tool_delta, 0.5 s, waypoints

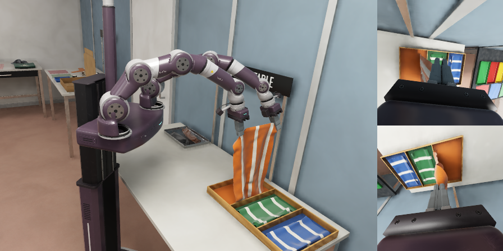R 265 491 1216, 22 97 7, -50 5 87, 2. L 466 491 1317, 46 89 -6, 43 -28 -86, 6. Base. Camera 885, 2 36 93, 100 -6 0

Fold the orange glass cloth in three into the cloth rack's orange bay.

R501517501499501500498 L499478496501501500496 B500500500
